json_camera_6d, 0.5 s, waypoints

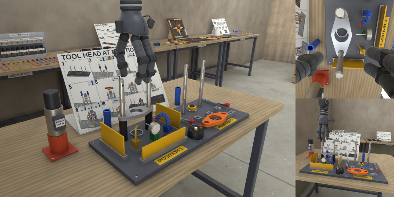R -45 -75 688, 0 94 35, 65 27 -71, 70, tips 0 -47 177, 15 46 178, -15 45 178. Base. Camera 1213, 0 -93 -36
{"arm": {"position": [-0.045, -0.075, 0.688], "rotation": [0.764, -0.229, 0.604, 0.646, 0.269, -0.715], "gripper": 0.070, "thumb": [0.000, -0.047, 0.177], "index": [0.015, 0.046, 0.178], "middle": [-0.015, 0.045, 0.178]}, "base": [0.000, 0.000, 0.000]}

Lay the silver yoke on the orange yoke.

{"arm": {"position": [-0.038, 0.021, 0.747], "rotation": [0.770, -0.233, 0.593, 0.637, 0.276, -0.719], "gripper": 0.071, "thumb": [0.000, -0.047, 0.177], "index": [0.015, 0.046, 0.178], "middle": [-0.015, 0.046, 0.178]}, "base": [0.000, 0.000, -0.001]}
